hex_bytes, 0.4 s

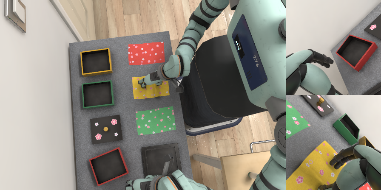R 20 901 237, 1 100 0, -100 1 -10, 45, tips 13 11 104, 18 67 105, 4 69 105. L -15 785 -128, 1 100 0, 97 -1 23, 81, tips 13 10 103, 18 -89 104, 3 -90 105. Base. Camera 918, -2 98 21, 100 2 0

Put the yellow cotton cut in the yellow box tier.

8038088148008008008598008197FF8007F38008017FE801800800800800800800000800800800800800800800800800800800800
